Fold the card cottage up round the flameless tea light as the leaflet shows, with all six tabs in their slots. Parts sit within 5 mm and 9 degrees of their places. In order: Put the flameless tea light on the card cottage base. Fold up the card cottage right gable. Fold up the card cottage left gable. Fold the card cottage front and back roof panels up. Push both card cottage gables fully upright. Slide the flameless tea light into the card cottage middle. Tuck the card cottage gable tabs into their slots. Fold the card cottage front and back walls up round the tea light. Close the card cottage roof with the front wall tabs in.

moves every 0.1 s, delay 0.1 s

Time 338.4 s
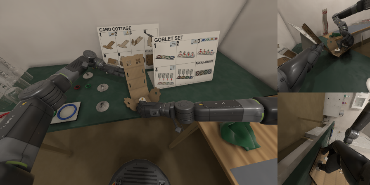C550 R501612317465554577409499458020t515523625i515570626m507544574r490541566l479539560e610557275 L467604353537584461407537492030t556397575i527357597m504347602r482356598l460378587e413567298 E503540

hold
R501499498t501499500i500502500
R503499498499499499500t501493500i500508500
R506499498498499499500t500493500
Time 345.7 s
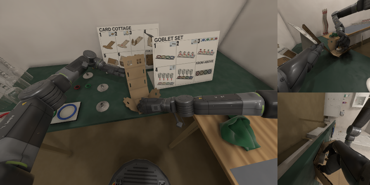C550 R504613322466558574409499458029t515517624i515577625m506543573r490542563l479539558e609551277 L467604353537584461407537492030t556397575i527357597m504347602r482356598l460378587e413567298 E503540

Rr500500502l500500502
Rr500499501
Rr500499501
R500498499r500499501
R501495498
R501491497r500499501
R503489492502500500500
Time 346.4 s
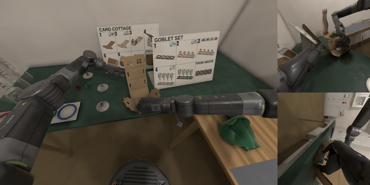C550 R504613322466558574409499458029t515517624i515577625m506543574r490541565l478539560e609550276 L467604353537584461407537492030t556397575i527357597m504347602r482356598l460378587e413567298 E503540

R504489486505500500500
R506492482507500499500
R506494480507499499500
R507496482507499499500
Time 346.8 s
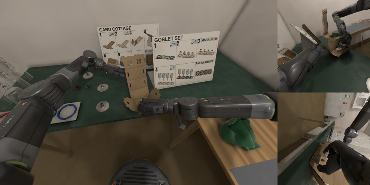C550 R505609318466554577409502458029t515517624i515577625m506543574r490540566l478539560e612551273 L467604353537584461407537492030t556397575i527357597m504347602r482356598l460378587e413567298 E503540

R508497484508499499500
R509497486508499498500
R508497486508499498500
R507498488508499499500
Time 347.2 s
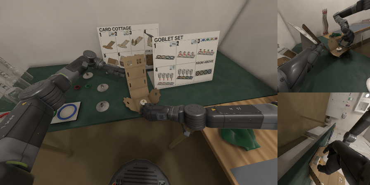C550 R508608312466547582410508458029t515517624i515577625m506543574r490540566l479539560e617554268 L467604353537584461407537492030t556397575i527357597m504347602r482356598l460378587e413567298 E503540

R507499489508499499500
R507499491507500499500
R506498492506500499500
R504499494505500499500
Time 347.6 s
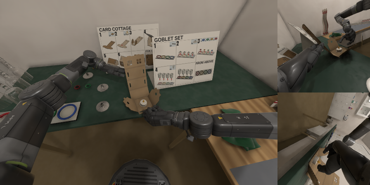C550 R511607308466538586410514458029t515517624i515577625m506543574r490540566l479539560e621559262 L467604353537584461407537492030t556397575i527357597m504347602r482356598l460378587e413567298 E503540

R503499496504499499500
hold
hold
hold
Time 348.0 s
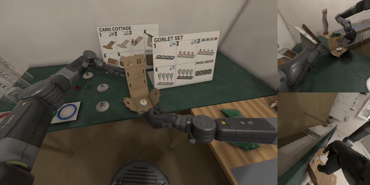C550 R513607307465534587411517458029t515517624i515577625m506543574r490540566l479539560e622559260 L467604353537584461407537492030t556397575i527357597m504347602r482356598l460378587e413567298 E503540

Rt499493500i501503500m500499500r500500502
Rt499496500m500500502
Rt498493500i501503500
Rt498493500i501503500r499500502
Rt499493500i501503500m499500502
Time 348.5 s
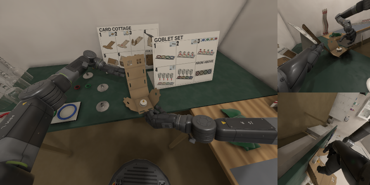C550 R513607307465534587411517458035t514512625i516580625m506543575r490540568l479539560e622559260 L467604353537584461407537492030t556397575i527357597m504347602r482356598l460378587e413567298 E503540

Rt499493499i501503500m499500502
Rt499493499i501503500r499500502
Rt499493499i501503500m500501502
Ri501503500
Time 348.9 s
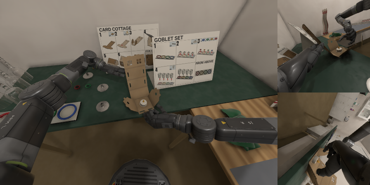C550 R513607307465534587411517458047t512502624i517584625m505543578r489540570l478539560e622559260 L467604353537584461407537492030t556397575i527357597m504347602r482356598l460378587e413567298 E503540

Rt499496500i501503500m500501502r500500502
Rt499496500i501503500m500501502
Ri501502500
Rt500496500i502501500m500501502r500500502
Rt500495499m500501502
Rt500495499
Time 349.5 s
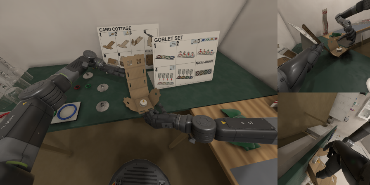C550 R512607307465534587411517458057t511494624i519588625m505545581r489540572l478539560e622559260 L467604353537584461407537492030t556397575i527357597m504347602r482356598l460378587e413567298 E503540

Rt499494499i501500500m500501502r500501502
Rm500501502
Rt499495498
Rt499493497m500501502r500501502
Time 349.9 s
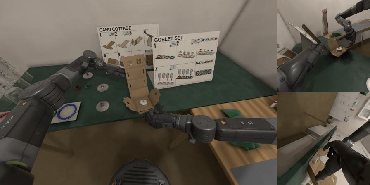C550 R512607307465534587411517458066t510487622i521588626m505546584r489540575l478539560e622559260 L467604353537584461407537492030t556397575i527357597m504347602r482356598l460378587e413567298 E503540

Rt499493497m500501502
Rr500501502
Rt500496498m500501502r500501502
Rt500496498m500501502
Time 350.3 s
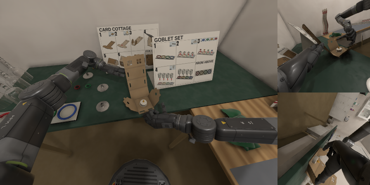C550 R512607307465534587411517458073t509480619i521588626m505547586r489541577l479539560e622559260 L467604353537584461407537492030t556397575i527357597m504347602r482356598l460378587e413567298 E503540

Rt500496498r500501502
Rt497496498m500501502r500501502
Rt496497498m500501502
Rt497497498m500501502r500501502
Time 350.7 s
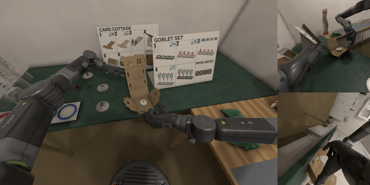C550 R513607307465534587411517458078t508476617i521588626m505548588r489542579l479539560e622559260 L467604353537584461407537492030t556397575i527357597m504347602r482356598l460378587e413567298 E503540

Rt502497499m500501502r500501502
Rt503497499m500501502
Rm500501502r500501502
Rt500497499m500501502r500501502
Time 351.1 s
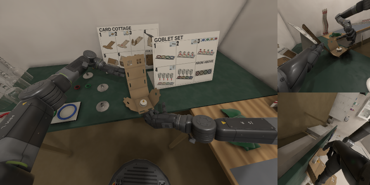C550 R513607307465534587411517458077t508477618i521588626m505550591r489543581l479539560e622559260 L467604353537584461407537492030t556397575i527357597m504347602r482356598l460378587e413567298 E503540

Rt500497499m500501502
Rt500497499m500501502r500501502
R500500499t499490494m500506507r500505507
R500503500t499489495m500506507
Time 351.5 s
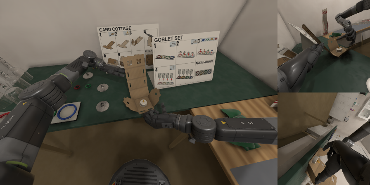C550 R513607307465534587411517458072t510482620i521588626m505551593r489544583l479539560e622559260 L467604353537584461407537492030t556397575i527357597m504347602r482356598l460378587e413567298 E503540

R500503500t498490494m500507507r500505507
Rm500507506r500506506
R499499499t499495497m500508506r500506506
Rm500508506r500507506
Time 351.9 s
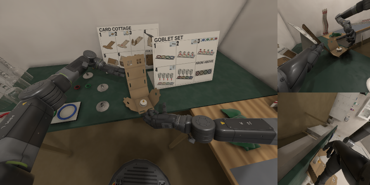C550 R513608307465534587411517458087t508471614i521588626m505559602r489551592l479539560e621560260 L467604353537584461407537492030t556397575i527357597m504347602r482356598l460378587e413567298 E503540

Rm500509505r499507506
Rm499494502r500494501
Rm500494502r500496502
Rm500507504r500508505
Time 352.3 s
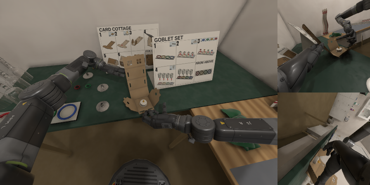C550 R512608307465534587411517458091t508472615i521588626m505567609r488557599l479539560e621560260 L467604353537584461407537492030t556397575i527357597m504347602r482356598l460378587e413567298 E503540

Rm500510505r500508506
Rm500510505r500509505
Rm500511504r500509504
Rm500511503r499510504
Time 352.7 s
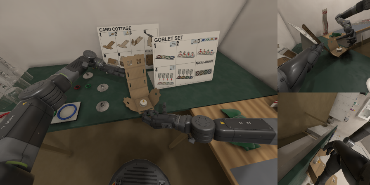C550 R512608307465534587411517458093t508472615i521588626m504572614r488562605l479539560e621560260 L467604353537584461407537492030t556397575i527357597m504347602r482356598l460378587e413567298 E503540

Rm500511503r499510504
Rm500512502r499510503
Rm500512501r500511502
Rm500512501r500511502
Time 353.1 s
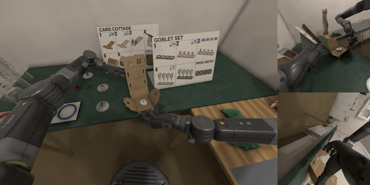C550 R512608307465534587411517458096t508472615i521588626m505586618r487574610l479539560e621560260 L467604353537584461407537492030t556397575i527357597m504347602r482356598l460378587e413567298 E503540

Rm500512500r499511501
Rm500512499r499511501
Rm500512499r499511500
Rm500512498r499512499
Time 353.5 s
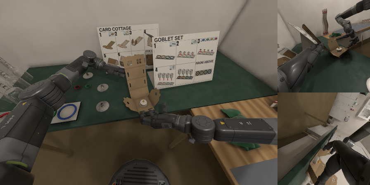C550 R512608307465534587411517458096t508472615i521588626m504602618r486589612l479539560e621560260 L467604353537584461407537492030t556397575i527357597m504347602r482356598l460378587e413567298 E503540

Rm500512497r499512499
Rm500512497r499512498
Rm500509498r499511498
Rm500506499r500509498
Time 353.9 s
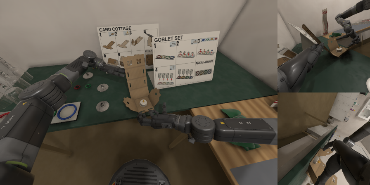C550 R512608307465534587411517458096t508472615i521588626m504617615r485604611l479539560e621560260 L467604353537584461407537492030t556397575i527357597m504347602r482356598l460378587e413567298 E503540

Rm500505500r500506499
Rm500504500r500505500
Rm500504500r500504500
Rm500505499r500504500
Rr500504500
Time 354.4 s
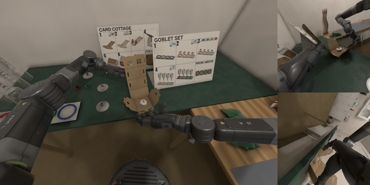C550 R512608307465534587411517458096t508472615i521588626m504627615r485616609l479539560e621560260 L467604353537584461407537492030t556397575i527357597m504347602r482356598l460378587e413567298 E503540

Rm500504499r499504500
Rm500504499r499504500
R500500500m500504499r499504500
R499501501m500504499r500504499
R498501503m500504499r500504499
R498500504m500504499r500504499
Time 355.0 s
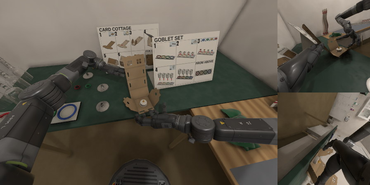C550 R512608307465534587411517458096t508472615i521588626m504634613r484623609l479539560e621560260 L467604353537584461407537492030t556397575i527357597m504347602r482356598l460378587e413567298 E503540

R499500505m500504499r500504499
R499500506m500504498r500504499
R498500506m500504498r500504498
R498499506m500504498r500504498
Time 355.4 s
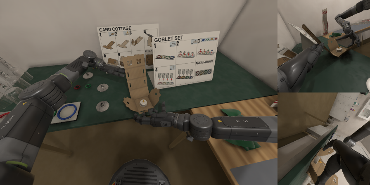C550 R512609310465534587411517458096t508472615i521588626m504640611r484629607l479539560e620561262 L467604353537584461407537492030t556397575i527357597m504347602r482356598l460378587e413567298 E503540

R498499506m500504498r499504498
R498500506m500504498
R498500505m500504498r500503499
R498500504m500504497r500503499
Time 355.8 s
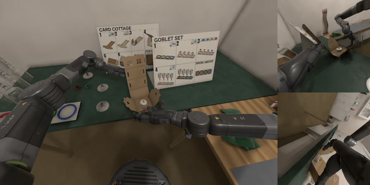C550 R511609312465534587411517458096t508472615i521588626m504645608r483634605l479539560e619560263 L467604353537584461407537492030t556397575i527357597m504347602r482356598l460378587e413567298 E503540

R498500504m500504497r500503498
R498500503m500504496r500504497
Rm500504497r500504497
Rm500503497
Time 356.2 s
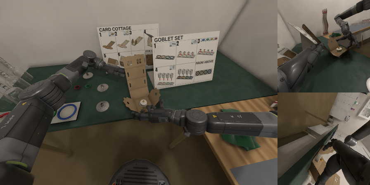C550 R510610314465534587411517458096t508472615i521588626m504651604r483638603l479539560e618561265 L467604353537584461407537492030t556397575i527357597m504347602r482356598l460378587e413567298 E503540

Rm500501499r499503498
Rr499503498
Rr500503498
R500499500r500502498
R499500501
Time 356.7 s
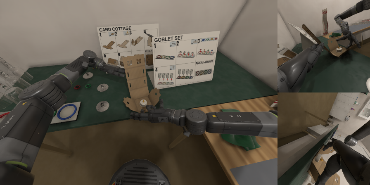C550 R510610314465534587411517458096t508472615i521588626m504653602r482644599l479539560e618561265 L467604353537584461407537492030t556397575i527357597m504347602r482356598l460378587e413567298 E503540

R498500503500499500500
R497501506
R498500508
R497501506
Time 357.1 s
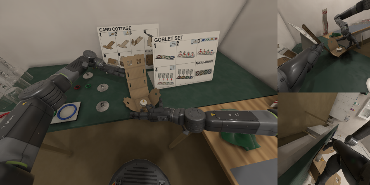C550 R510610316465535587411517457096t508472615i521588626m504653602r482644598l479539560e618561266 L467604353537584461407537492030t556397575i527357597m504347602r482356598l460378587e413567298 E503540

R497501503
R498503500
R500503499
R500503499
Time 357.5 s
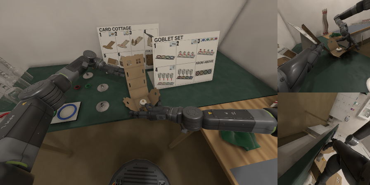C550 R509611317464534587411517457096t508472615i520587625m504653602r482644598l479539560e616562267 L467604353537584461407537492030t556397575i527357597m504347602r482356598l460378587e413567298 E503540

R500504500i501501500
Ri503502500
Ri505503500
Ri506504500
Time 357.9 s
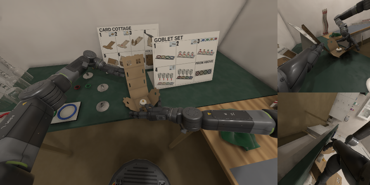C550 R508612317464534587411516457096t508472615i519587625m504653602r482644598l479539560e616563267 L467604353537584461407537492030t556397575i527357597m504347602r482356598l460378587e413567299 E503540

Ri506506500
Ri506507500
Ri506508500m500491509
Ri506508499m500489510
Rm500489510
Ri506508499m500488509
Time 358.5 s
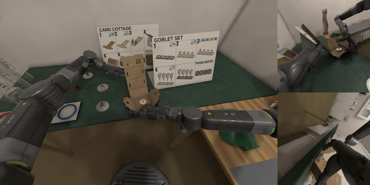C550 R509611318464534587411516457096t508472615i521588626m504646609r482644598l479539560e617563267 L467604353537584461407537492030t556397575i527357597m504347602r482356598l460378587e413567299 E503540

Rm500488508
Rm500490506
Ri506507500m500493504
Ri506506500m500494503
